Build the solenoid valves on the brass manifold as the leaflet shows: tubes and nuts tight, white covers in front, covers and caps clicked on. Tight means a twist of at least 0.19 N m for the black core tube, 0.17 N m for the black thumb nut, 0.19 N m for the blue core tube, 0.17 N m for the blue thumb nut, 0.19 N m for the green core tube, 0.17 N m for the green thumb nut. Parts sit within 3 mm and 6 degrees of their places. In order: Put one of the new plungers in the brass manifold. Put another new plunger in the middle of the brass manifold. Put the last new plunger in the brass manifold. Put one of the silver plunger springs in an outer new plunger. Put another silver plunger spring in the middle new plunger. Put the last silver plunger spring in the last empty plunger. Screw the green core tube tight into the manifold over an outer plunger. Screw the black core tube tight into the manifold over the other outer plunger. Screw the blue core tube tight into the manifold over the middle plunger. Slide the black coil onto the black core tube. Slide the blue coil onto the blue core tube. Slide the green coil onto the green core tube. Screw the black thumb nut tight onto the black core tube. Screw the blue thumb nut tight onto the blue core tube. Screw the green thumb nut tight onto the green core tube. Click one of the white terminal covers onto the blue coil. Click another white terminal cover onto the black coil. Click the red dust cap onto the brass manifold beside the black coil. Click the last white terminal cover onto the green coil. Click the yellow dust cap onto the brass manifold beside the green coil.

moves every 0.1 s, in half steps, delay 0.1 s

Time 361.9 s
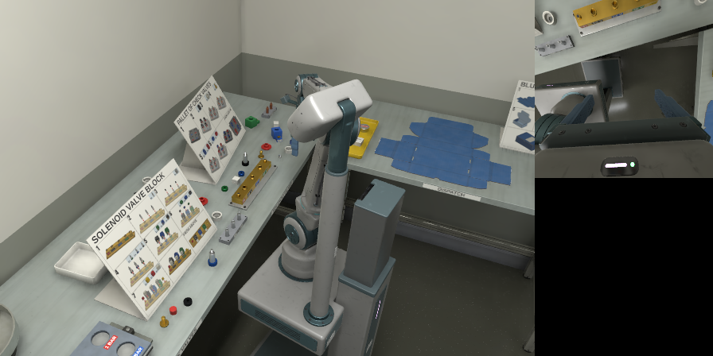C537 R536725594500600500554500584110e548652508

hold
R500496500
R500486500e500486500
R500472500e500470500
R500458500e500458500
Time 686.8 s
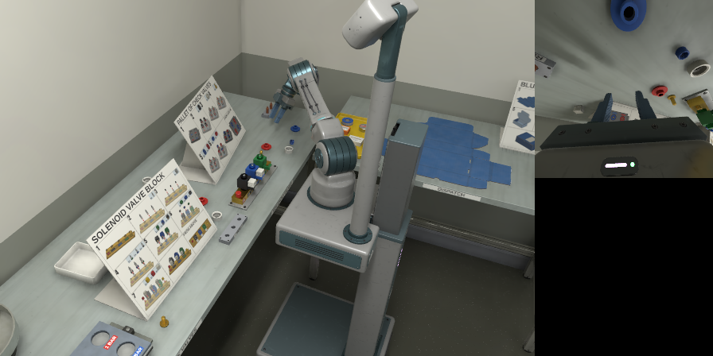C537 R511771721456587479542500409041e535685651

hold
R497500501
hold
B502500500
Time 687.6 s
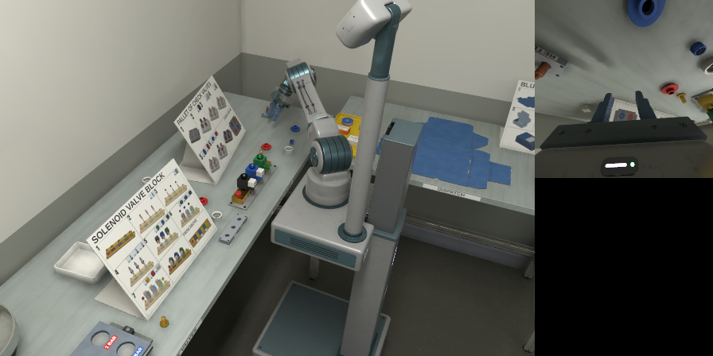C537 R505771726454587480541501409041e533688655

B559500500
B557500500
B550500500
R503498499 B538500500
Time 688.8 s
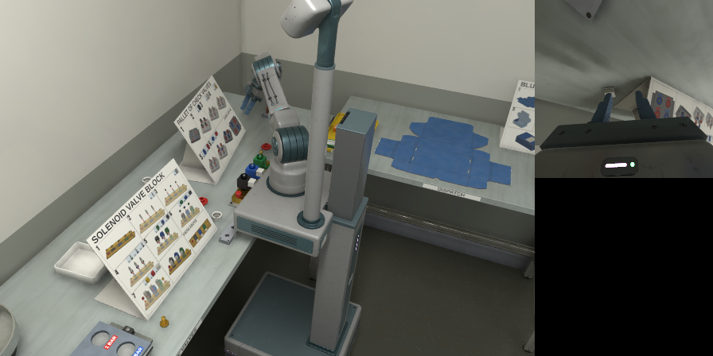C537 R476771739454587480541500409041e502688669

R480500501
R456500503
R428504506
R417512506
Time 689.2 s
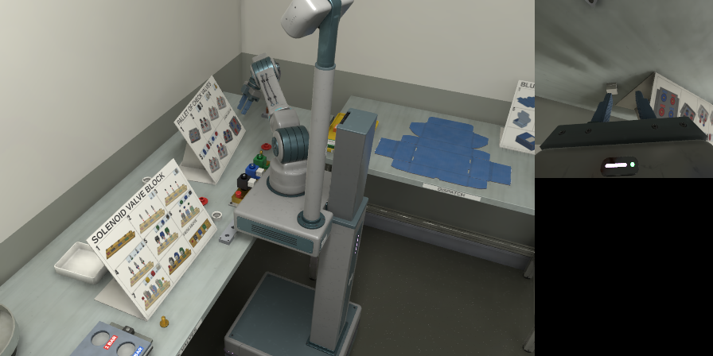C537 R470771739454587480541500409041e501689669

R426520505
R447520504
R473512503
hold
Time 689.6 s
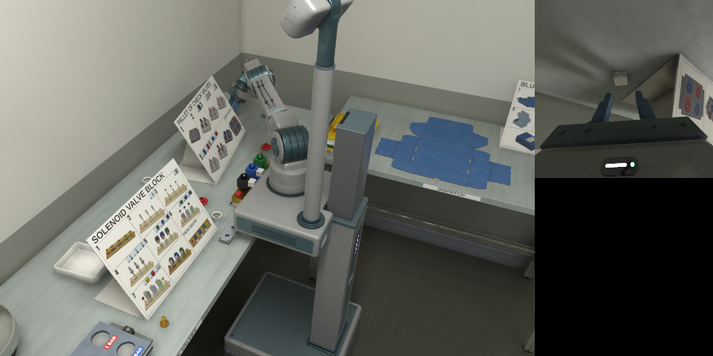C537 R457775741455587480541500409041e496698669

R498500499
hold
R500502500
R499516502
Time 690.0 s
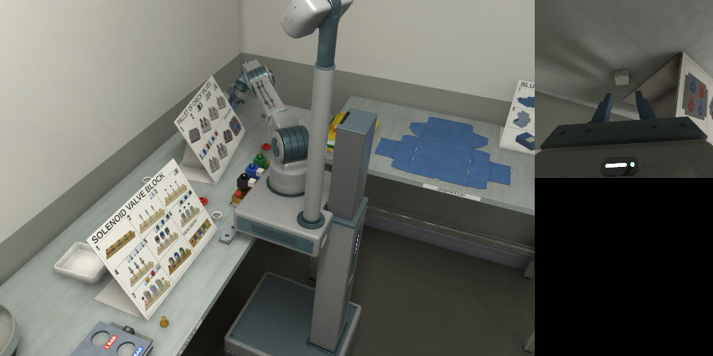C537 R456775741455587480541500409041e495699669

R499532502
R499544502
R499542502
R499532502
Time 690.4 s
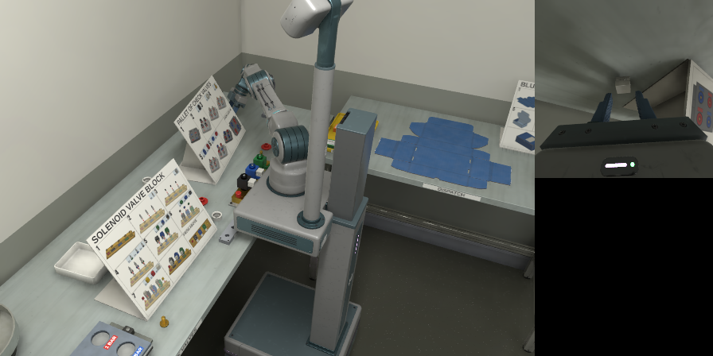C537 R456782741455587480541500409041e496703670

R497518501
hold
hold
hold
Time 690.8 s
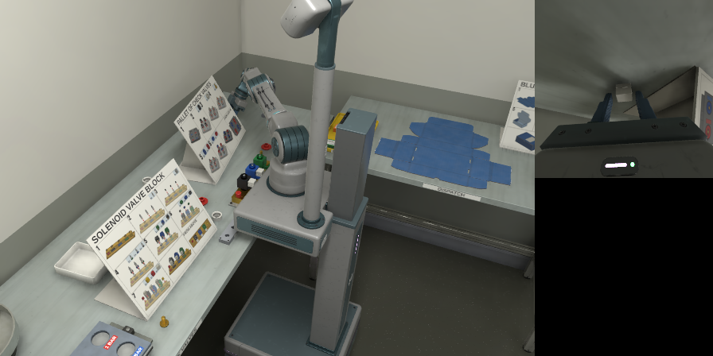C537 R456785741454587480541500409041e496707670

R500500500500500500472
hold
hold
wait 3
R500486500
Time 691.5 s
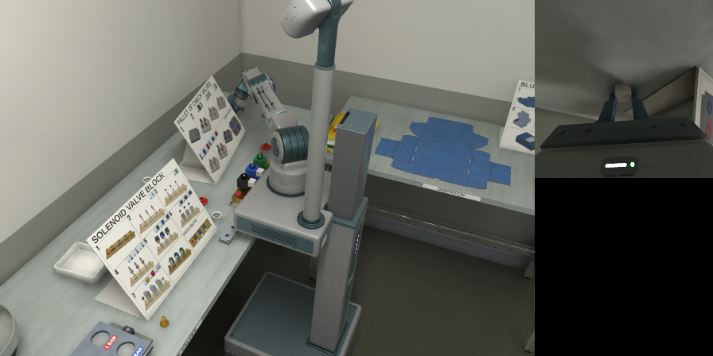C537 R456785741454587480541500409025e496707670

R502470501
R504446499500498500500
R510430495500492500500
R532418488500478500500
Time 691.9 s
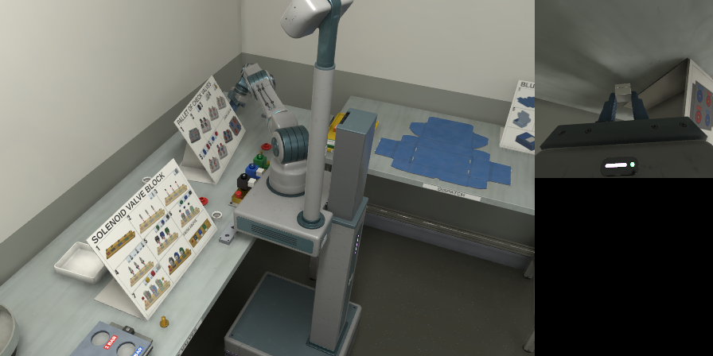C537 R456778741455587480541500409025e496703670

R557416478500464500500
R579420463500446500500
R587428447498430499500
R578444420498420499500
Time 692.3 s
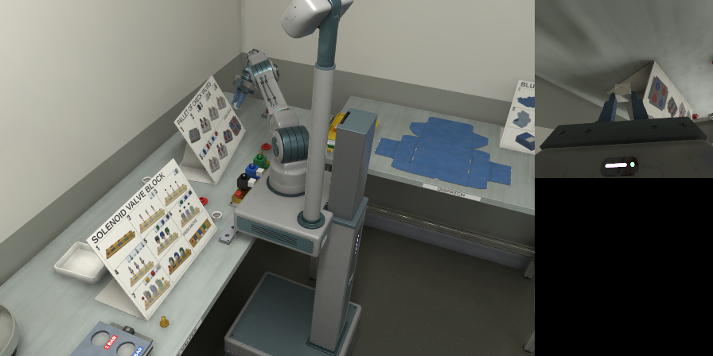C537 R469761736462587468566501425025e499692669

R559460396498418499500e463406457
R531474367498416499500
R516484350499416497500
R508490343499414497500
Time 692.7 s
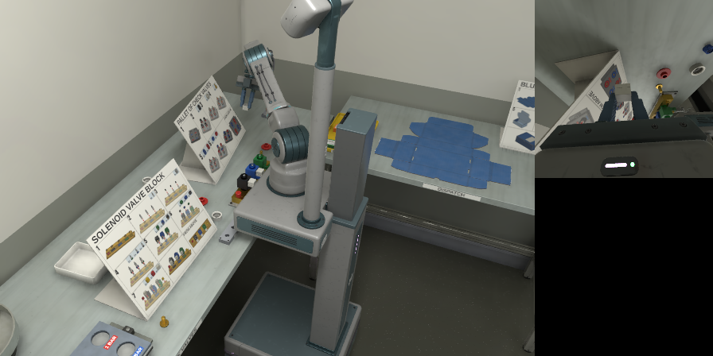C537 R479754713485587452596501473025e494674661

R509490346499416497500
R506490349499416497500
R506492353499416497500
R508498360498420499500
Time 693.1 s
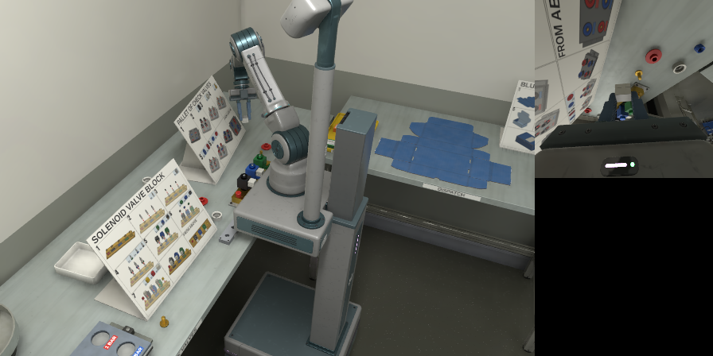C537 R480752682515587453595500530025e484652642

R510504374500428500500
R508506403500444500500
R503502433500460500500
R499502468498480499500
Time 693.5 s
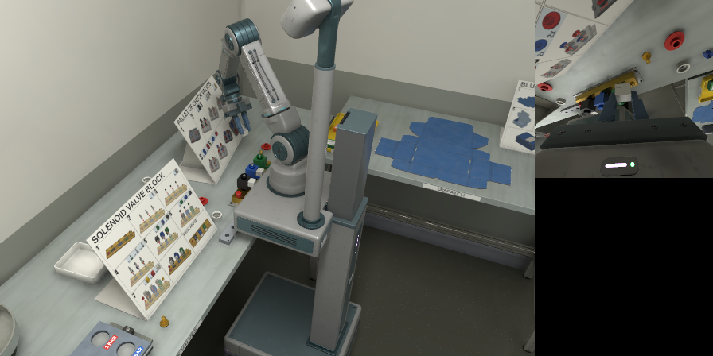C537 R482752659534587464572500569025e482639624

R500500489
hold
hold
B499500500
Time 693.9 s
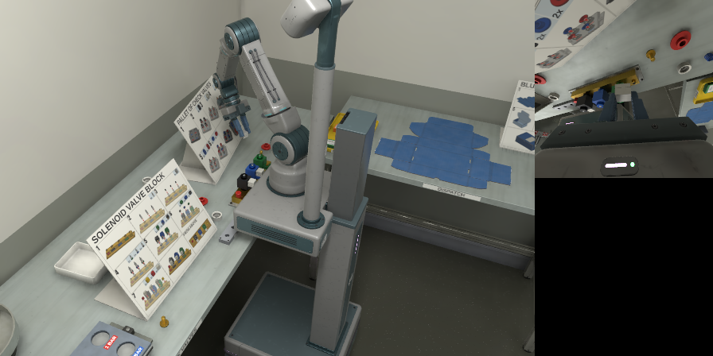C537 R482752657536587465568501573025e482637621

B490500500
B475500500
B460500500
B452500500
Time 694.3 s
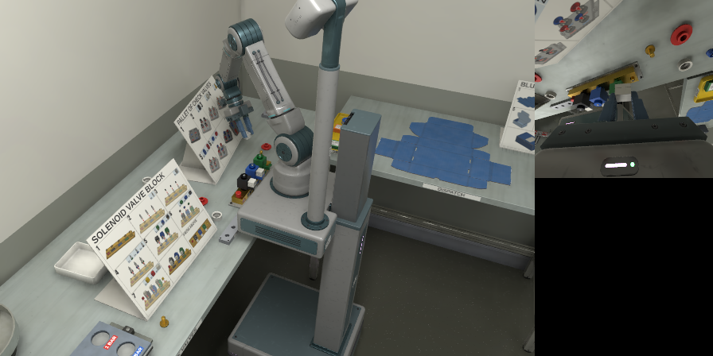C537 R487752654536586465568501573025e486637619

B453500500
B464500500
B481500500
hold
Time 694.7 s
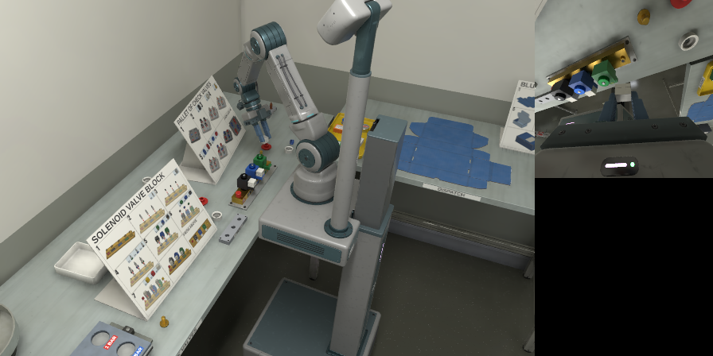C537 R504752647536587466568501573025e503637612

hold
hold
hold
hold
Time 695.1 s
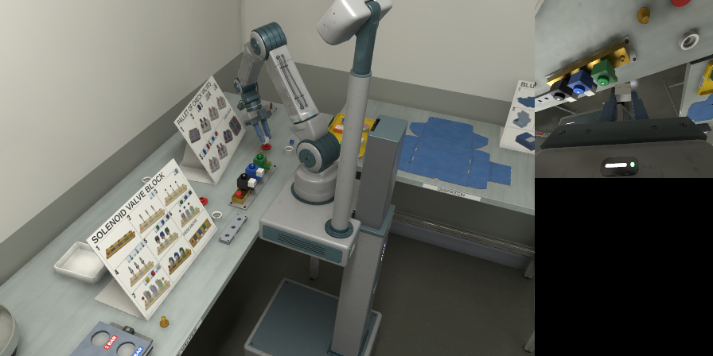C537 R503752647536587465568501573025e504637611

hold
R505502485500490500500
R510506465500480500500
R513522445500466500500
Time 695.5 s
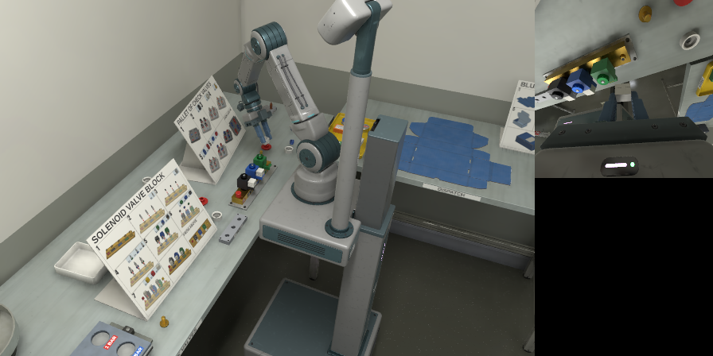C537 R504753645537587467565501576025e504637610

R516538440500458500500
R514544450500462500500
R508540467500472500500
R504526484500484500500
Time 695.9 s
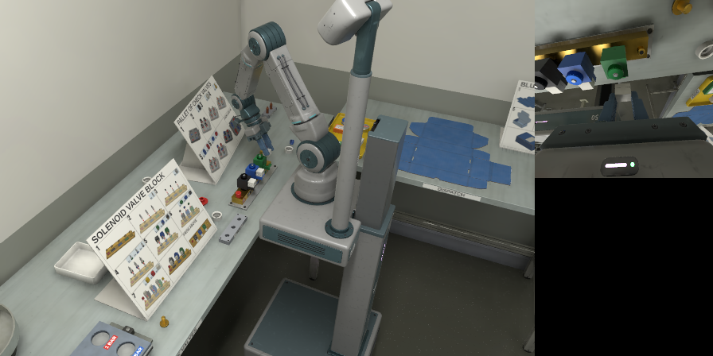C537 R507760635545587478544501590025e502635605

hold
hold
hold
R500502500
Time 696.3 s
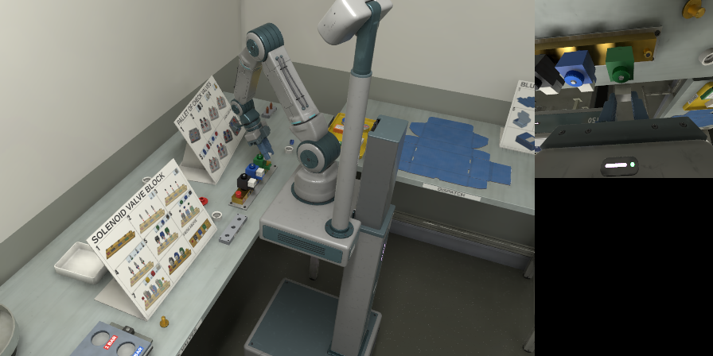C537 R507762633546587480539501592025e501636605

R503504499
R503508497
R503512499
R500516500
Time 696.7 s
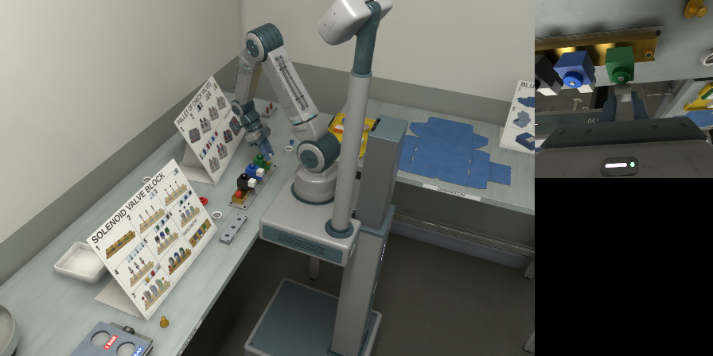C537 R507763633546587480539501592025e500636605

R499518502
R497520501
R500518500
R500516500
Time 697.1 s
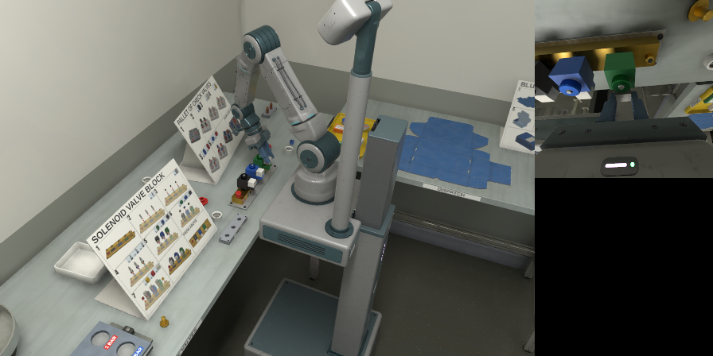C537 R507767633546587480540501592025e498638607

R500514500
R500512500
R500510500
R500508500
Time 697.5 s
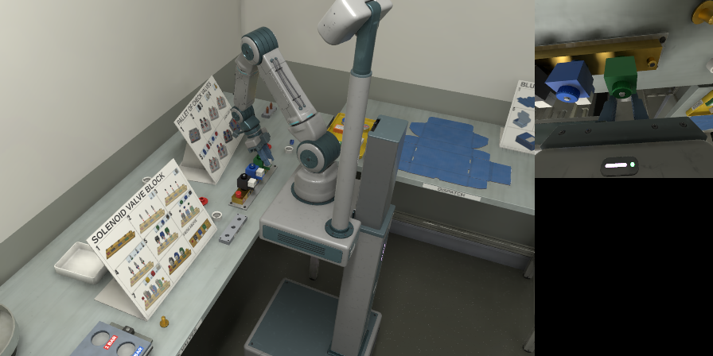C537 R507770633546587480539501592025e497640608

hold
hold
R499500502
hold
hold
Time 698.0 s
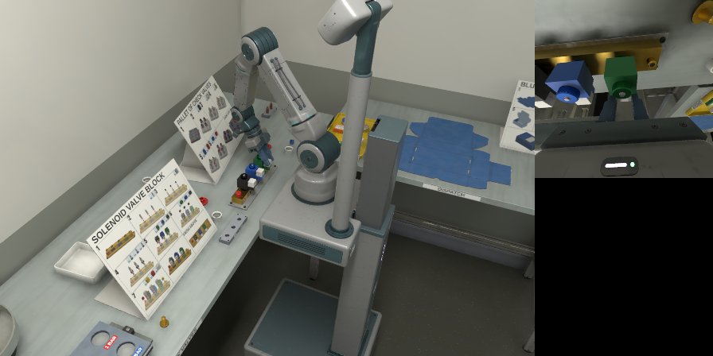C537 R507770633546587480540501592025e496640608

hold
R499500502500500500516
hold
R500500500
hold
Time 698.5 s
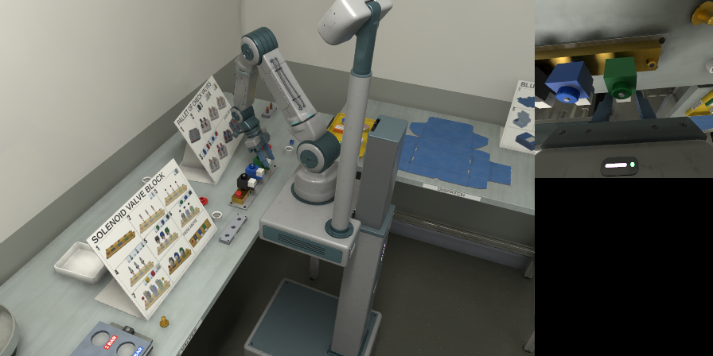C537 R507770633546587480540501592041e496640608

R501496498
R501488498
R499472497
R488452491501498503500
R469438480502498505500
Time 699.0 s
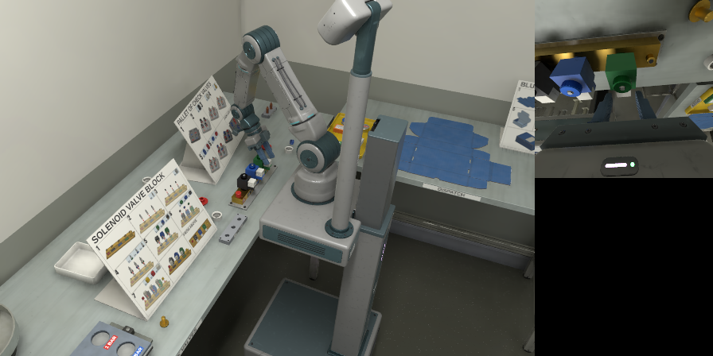C537 R507766633546587480539501592041e498639607

R441436468504496508500
R414440456504494512492
R392444446505492515500
R379448439505490517500
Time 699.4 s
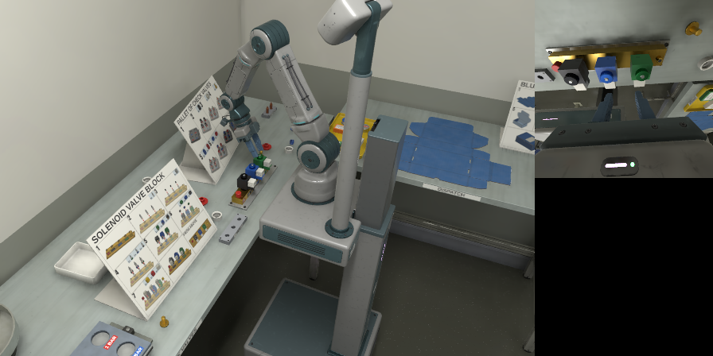C537 R493753626540590484536500593033e504631597

R374450437505490517500
R371454438506490519500
R371460438506490519500
R369470440504492518500
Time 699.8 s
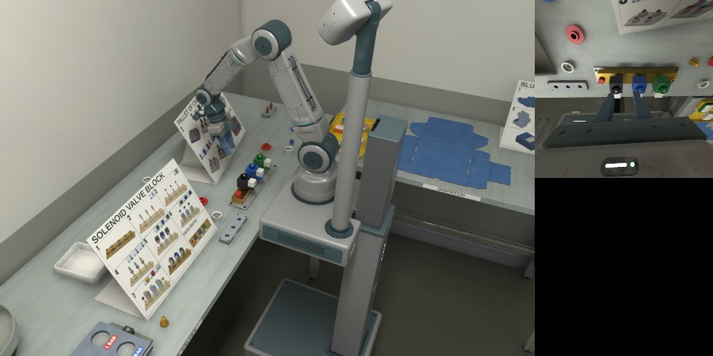C537 R467743613530595491529500596033e506627587

R364484446504492518500
R361498454503490520500
R358512457503490520500
R360526458503490520500
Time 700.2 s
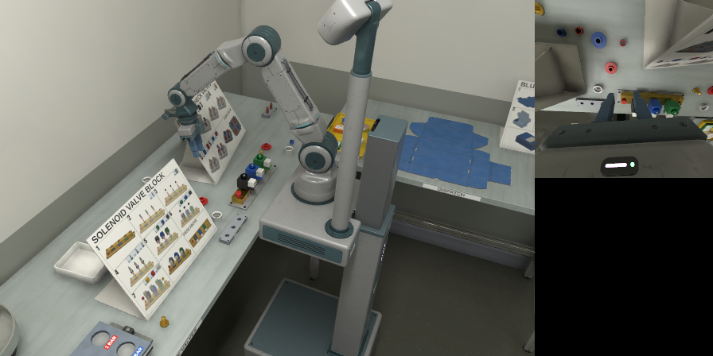C537 R439740603517598495522501597033e499630583

R364544457503490520500
R371560455503490520500
R378574456503490520500
R382586457503490520500
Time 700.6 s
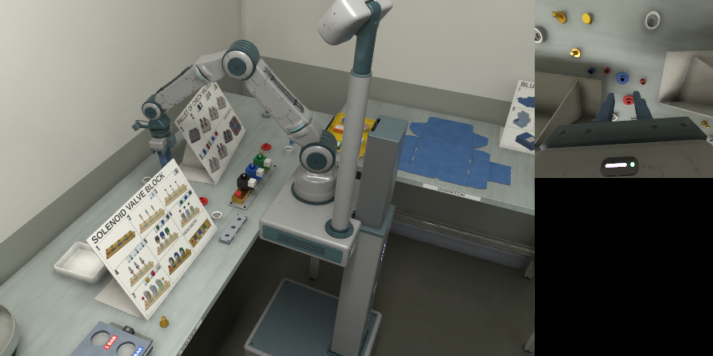C537 R412749593505600498516501599033e484641581

R381592459503490522500
R383590460503492522500
R388582464501492520500
R403570467502492518500
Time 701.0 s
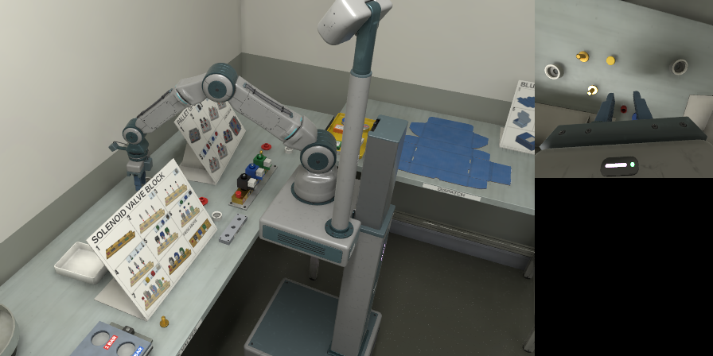C537 R388767584491600500509501600033e468657578

R427554478502494513500
R454534487500496511500
R480516497
R495506502
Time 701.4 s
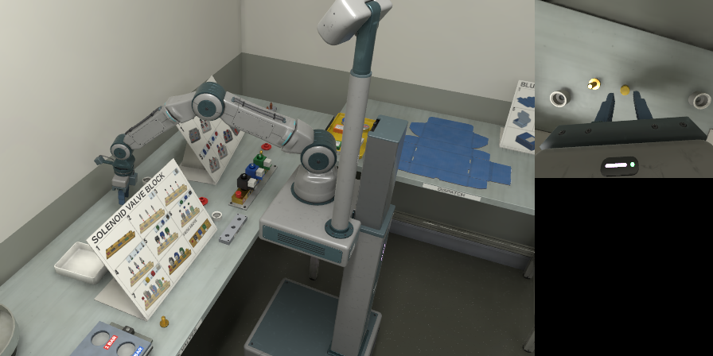C537 R374776580483599500505501600033e459672576

hold
hold
hold
R499514502
R499530504
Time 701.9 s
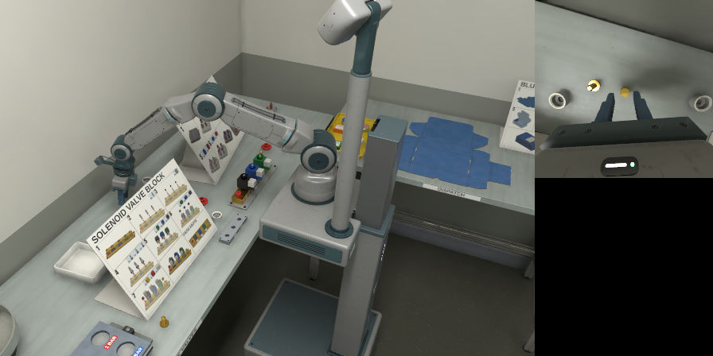C537 R374777580483598500505501600033e459673576

R499542504
R499540502
R500528500
R500516500
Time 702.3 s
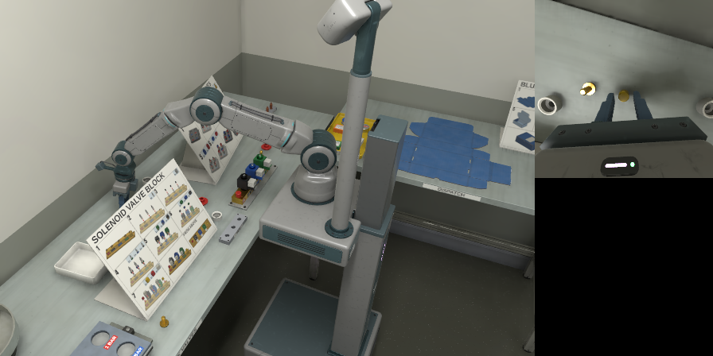C537 R374784581483598500505501600033e457677576

hold
hold
R500500500500500500476
hold
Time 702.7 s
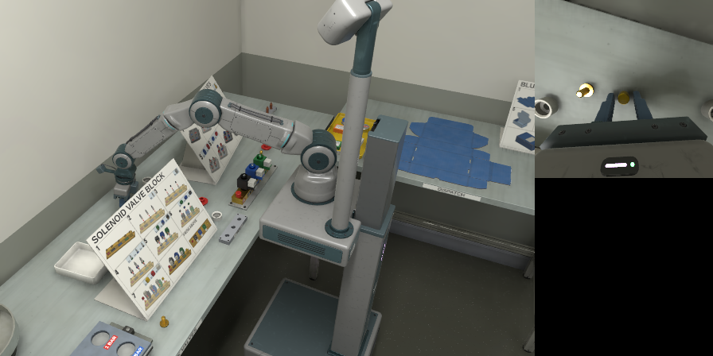C537 R374786581482598500505501600033e457678576

hold
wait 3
R500486500
R500468500
R500444500
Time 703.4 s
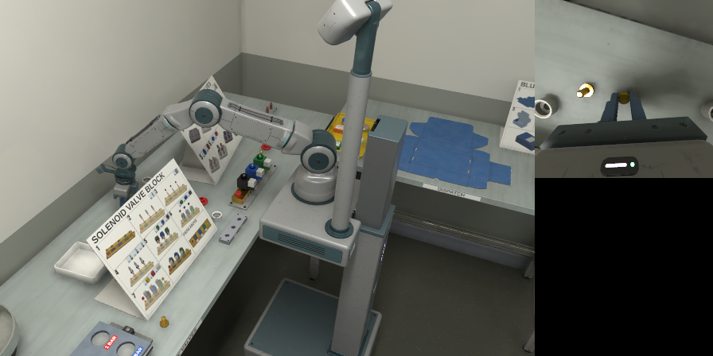C537 R374785580483598500505501600020e457678576

R504430501500498500500
R521422508500494500500
R541420515500490500500
R571422526500484500500
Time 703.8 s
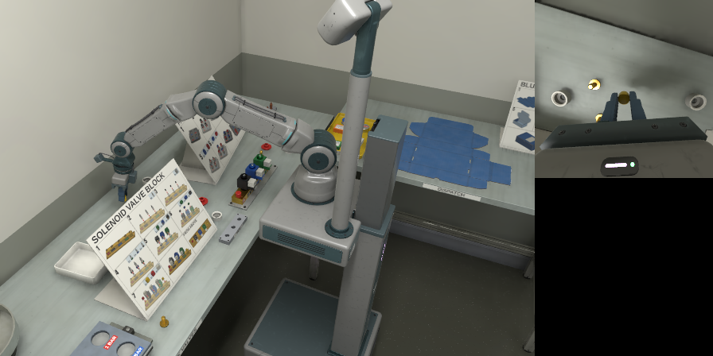C537 R375772581482598500503501600020e461669577

R596426535501476498500
R612428538501472498500
R617428540501470498500
R622432546501468498500
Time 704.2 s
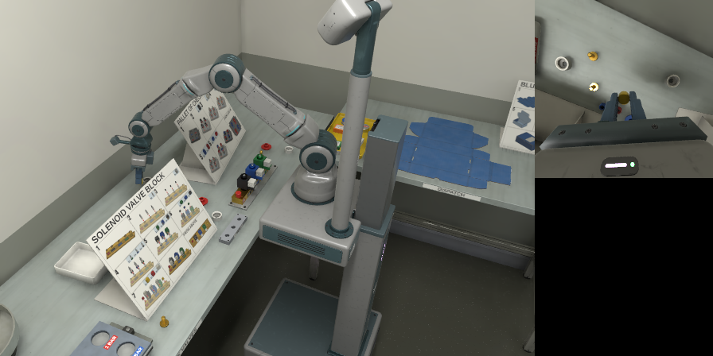C537 R393757587482598498488500599020e475649583

R625440554499468497500
R626452563499468497500
R624466568498468499500
R621484576500468500500
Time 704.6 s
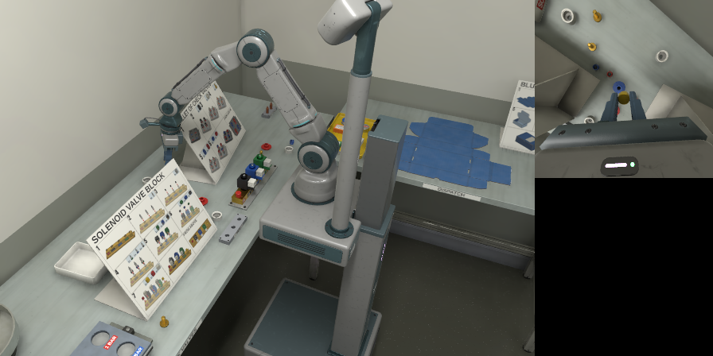C537 R418744598483598494467500594020e497633590

R621496582501468498500
R620504586499468497500
R618506585499468497500
R619508583500468500500
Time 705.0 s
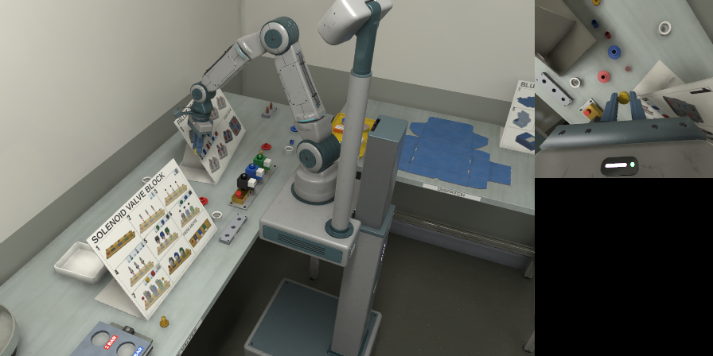C537 R443742614485598490446500584020e514626596

R621508582500468500500
R623506583501468498500
R623506583501468498500
R618520575501468498500
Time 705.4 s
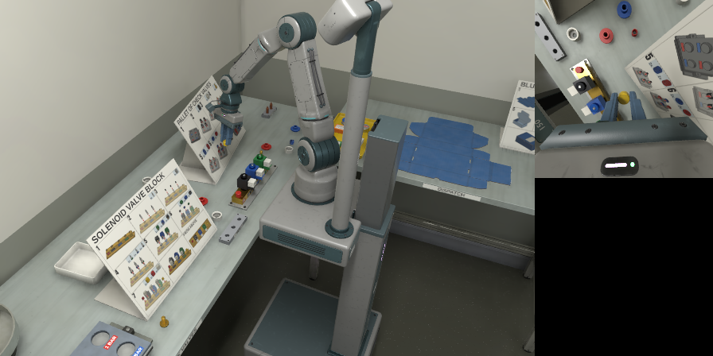C537 R467744631488598487429500570020e526624601

R608542565500468500500
R593570555500468500500
R579592541500470500500
R563600527503476499500
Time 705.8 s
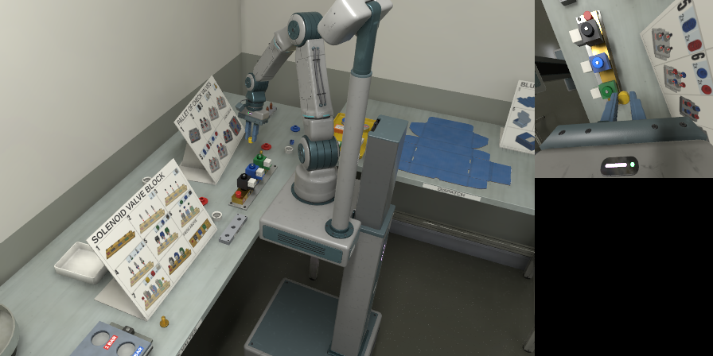C537 R490752644491598484415500552020e533627610

R549594518503482499500
R531572509503488499500
R516546504500494500500e490524533
R504522501
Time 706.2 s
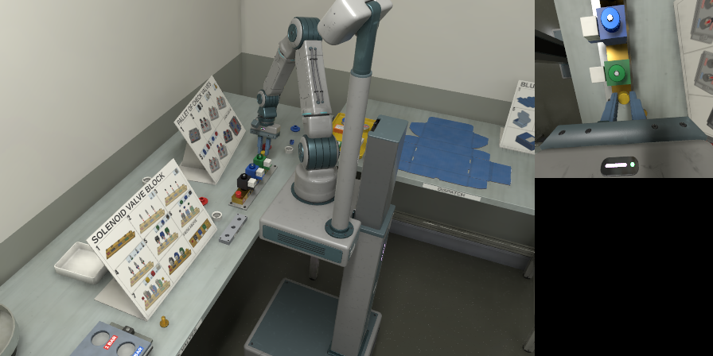C537 R500770648493598484408500540020e533636625

R500506500
hold
hold
R500500500
